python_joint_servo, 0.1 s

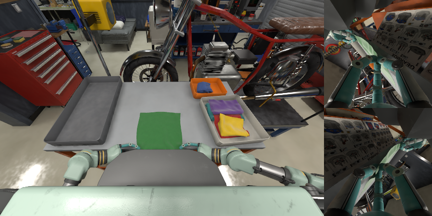R joints 4 63 -57 129 71 -18 -31, 276 -110 891, 28 84 -47, 16 44 88, 0, tips 0 -6 149, 7 5 148, -8 6 149. L joints -26 26 4 129 100 -78 -40, 272 132 891, 31 -82 -47, -17 44 -88, 0, tips 0 5 147, 7 -6 148, -8 -6 148. Torso joints 461. Base. Head 0 52. Camera 97 -1 1490, 62 0 -79, 0 -100 0
right.servo_j([0.076, 1.098, -0.990, 2.245, 1.246, -0.307, -0.534])
right.gripper.move(0.000)
right.move_thumb(0.000, -0.006, 0.149)
right.move_index(0.007, 0.005, 0.148)
right.move_middle(-0.008, 0.006, 0.149)
left.servo_j([-0.454, 0.458, 0.063, 2.245, 1.751, -1.359, -0.703])
left.gripper.move(0.000)
left.move_thumb(0.000, 0.005, 0.147)
left.move_index(0.007, -0.006, 0.148)
left.move_middle(-0.008, -0.006, 0.148)
torso.move(0.461)
base.move(0.000, 0.000, 0.000)
head.move(0.000, 0.907)

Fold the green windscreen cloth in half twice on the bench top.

right.servo_j([0.205, 1.121, -1.071, 2.237, 1.472, -0.368, -0.550])
right.gripper.move(0.016)
right.move_thumb(0.000, 0.014, 0.137)
right.move_index(-0.015, -0.008, 0.133)
right.move_middle(0.016, -0.009, 0.133)
left.servo_j([-0.391, 0.543, 0.012, 2.239, 1.807, -1.380, -0.533])
left.gripper.move(0.012)
left.move_thumb(0.000, -0.012, 0.138)
left.move_index(-0.014, 0.008, 0.133)
left.move_middle(0.011, 0.007, 0.133)
head.move(-0.001, 0.907)
